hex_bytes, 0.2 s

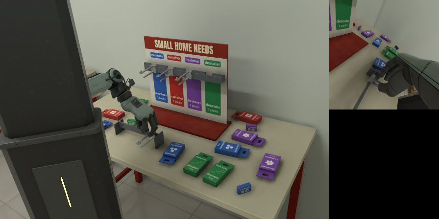R -133 675 1081, 4 100 5, 82 0 -58, 18, tips 19 38 149, 30 75 150, 8 75 149, -13 48 80. Base. Camera 1522, -4 47 88, 100 9 0

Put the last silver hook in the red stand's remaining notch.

7FC80D83E800800800D71800800800800800800800800800800800800800800800
